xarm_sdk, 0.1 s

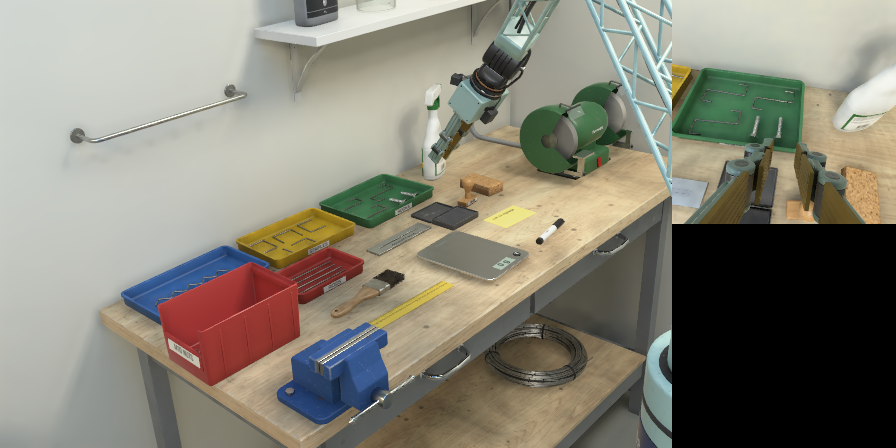R 394 -951 157, 43 -38 -82, -67 -74 0, 30. Base. Camera 550 1041 873, 6 -91 -42, -100 -4 -7
arm.set_servo_cartesian([394.0, -951.2, 156.9, -179.7, -35.1, -42.3])
arm.set_gripper_position(147)
base.move(0.0, 0.0, 0.0)

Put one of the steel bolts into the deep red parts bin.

arm.set_servo_cartesian([393.9, -951.6, 157.4, -180.0, -35.8, -42.1])
base.move(0.1, 0.0, 0.0)
